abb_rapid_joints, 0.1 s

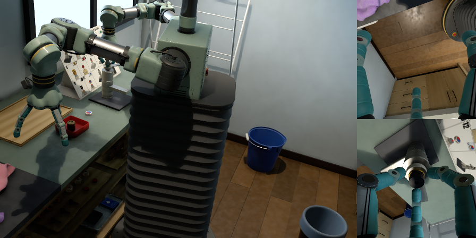R joints 89 68 -92 112 -125 106 -93, 431 -373 1005, 0 0 -100, 23 -97 0, 40, tips 0 -28 147, 24 14 146, -24 13 146. L joints 102 -4 80 110 -64 -119 23, 348 492 1138, 0 0 -100, 0 -100 0, 142, tips 0 82 147, 71 -41 147, -71 -41 147. Torso joints 434. Base. Camera -110 1422 1786, 7 -86 -50, -98 -15 11
T_ROB_R: MoveAbsJ [89.0,67.8,-91.7,112.0,-125.3,105.9,-92.6], vmax, fine, tool0;
T_ROB_R: g_MoveTo 39.5;
T_ROB_R: Set_thumb [0.0,-28.2,146.9];
T_ROB_R: Set_index [24.3,14.0,146.2];
T_ROB_R: Set_middle [-23.5,13.4,146.1];
T_ROB_L: MoveAbsJ [101.5,-3.8,79.8,109.5,-64.3,-118.7,22.6], vmax, fine, tool0;
T_ROB_L: g_MoveTo 142.1;
T_ROB_L: Set_thumb [0.0,82.0,146.6];
T_ROB_L: Set_index [71.1,-41.0,146.5];
T_ROB_L: Set_middle [-71.1,-41.0,146.5];
Set_torso [434.3];
Set_base [0.0,0.0,0.0];

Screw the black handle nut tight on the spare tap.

T_ROB_R: MoveAbsJ [92.2,67.8,-95.8,111.9,-123.4,103.7,-127.6], vmax, fine, tool0;
T_ROB_R: g_MoveTo 39.6;
T_ROB_R: Set_index [23.6,14.1,146.1];
T_ROB_R: Set_middle [-23.6,13.5,146.0];
